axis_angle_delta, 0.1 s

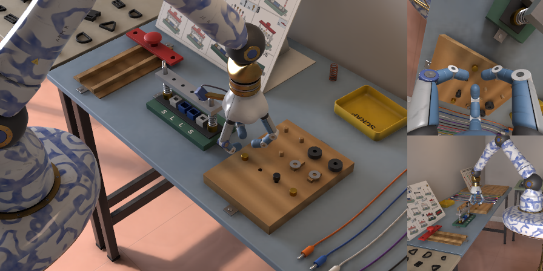R 483 -170 67, 0 0 -100, 100 -1 0, 25, tips 0 -21 132, 18 10 133, -18 10 132. Base. Camera -204 -871 988, 47 57 -67, 74 -67 -5

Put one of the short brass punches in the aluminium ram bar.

position: 0.0 0.0 -0.2; rotation: -0.79 -0.60 -0.13 0.3; gripper: 2.5; thumb: 0.0 0.0 0.0; index: 0.0 0.0 0.0; middle: 0.0 0.0 0.0
base: 0.0 0.0 0.0
